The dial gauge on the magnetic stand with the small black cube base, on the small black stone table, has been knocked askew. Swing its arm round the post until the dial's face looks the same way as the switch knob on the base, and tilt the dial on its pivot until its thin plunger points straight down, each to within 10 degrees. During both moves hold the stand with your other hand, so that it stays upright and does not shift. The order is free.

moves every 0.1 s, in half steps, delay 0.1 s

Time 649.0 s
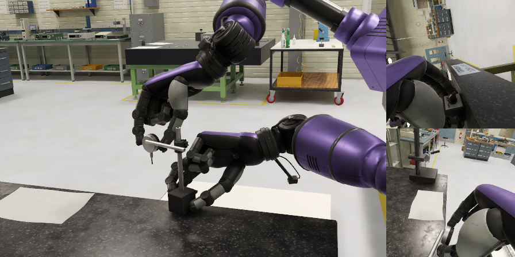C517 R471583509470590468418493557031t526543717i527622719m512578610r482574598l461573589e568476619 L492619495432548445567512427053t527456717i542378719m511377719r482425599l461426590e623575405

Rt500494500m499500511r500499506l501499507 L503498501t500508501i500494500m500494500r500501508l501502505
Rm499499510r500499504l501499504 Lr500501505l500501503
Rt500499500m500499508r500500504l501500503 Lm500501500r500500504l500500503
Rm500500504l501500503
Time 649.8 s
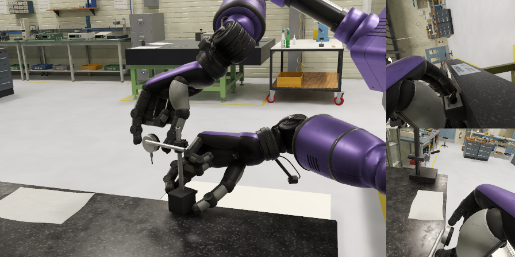C517 R471582509470590468418493557046t526532717i527632720m511576629r483570613l462570602e568476620 L493619495432549445567512427078t526470718i542366719m511366719r483429614l462430602e623575405

R520436523i500504500l501499501 L553462535t500506500i500495500m500495500
R512434523t500496500i500504500l501499501 L555456529t500506500i500495500m500495500l501501501e496488509
R503428521t500491500i500509500 L556448520t500507500i500493500m500493500e494480501
R498424522t500495500i500504500 L555440513m500496500e495478496
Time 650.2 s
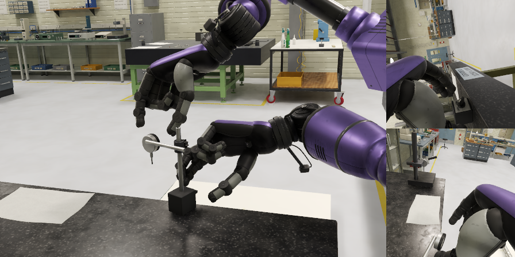C517 R474570513469589467418493557053t526527717i526637720m511576630r483570616l463569604e574473627 L503612501432548445567513427094t526478718i542358719m511358719r483430616l463431604e622574405

R502428520t500489500i500511500 L550444509t500507500i500493500m500493500e496482497
R503446514t500492500 L536458508t500505500
R500476509 L516482505
Lm500499500
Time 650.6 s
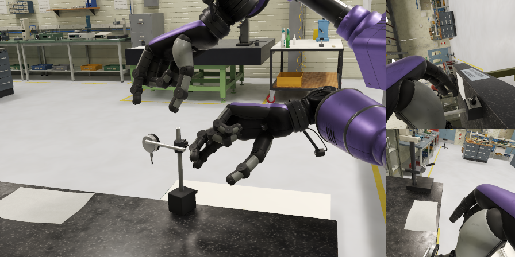C517 R474556517470590467418493557069t526517717i526648720m511576630r483570616l463568604e579470631 L513601503431549446567513427109t526486718i542351719m511350719r483430616l463432604e621570403

L500498500
hold
hold
hold
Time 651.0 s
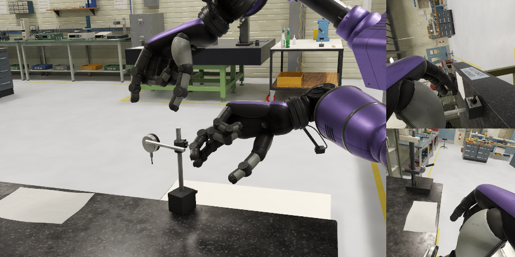C517 R474556517470590468418493557072t526514717i526649720m511576630r483570616l463568604e579470631 L513601503432549444568512428111t526487718i542350719m511349719r483430616l463432604e621569405

R503498501 L503498501
hold
hold
hold
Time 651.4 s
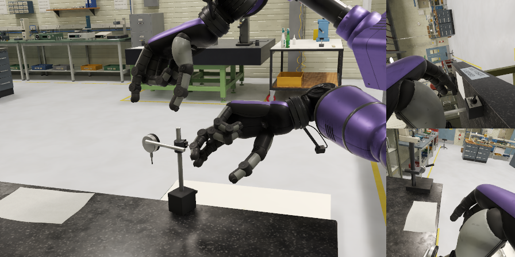C517 R474556517470590468418493557072t526514717i526649720m511576630r483570616l463568604e579470631 L513601503433549444568512428111t526487718i542350719m511349719r483430616l463432604e621569405

hold
hold
hold
hold
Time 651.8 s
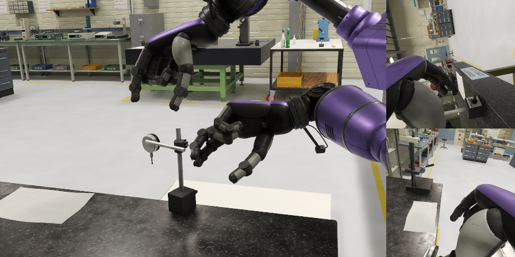C517 R474556517470590468418493557072t526514717i526649720m511576630r483570616l463568604e579470631 L513601503433549444568512428111t526487718i542350719m511349719r483430616l463432604e621569405

hold
hold
hold
hold
